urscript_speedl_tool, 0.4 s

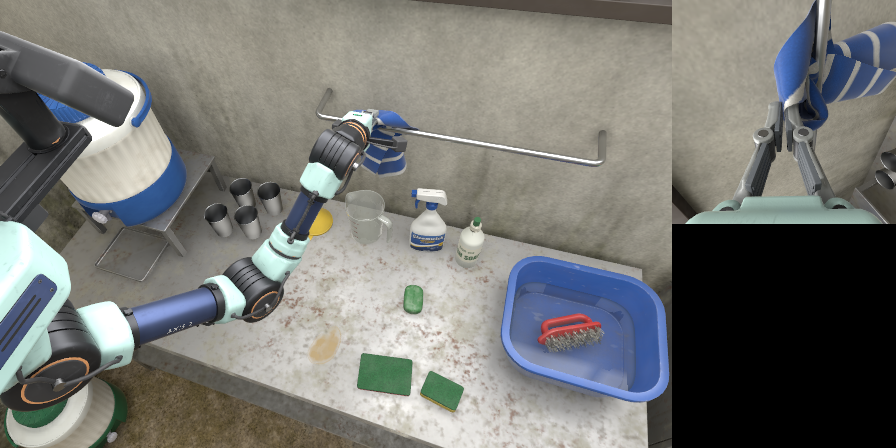R 19 662 751, 31 41 86, -14 91 -38, 2. Base. Camera 1206, -7 81 58, 100 9 0

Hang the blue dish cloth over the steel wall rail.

speedl(in_tool([0.001, 0.168, -0.040, 0.00, 0.00, 0.00]), a=5)
rq_move(240)
set_base([0.000, 0.000, 0.000])
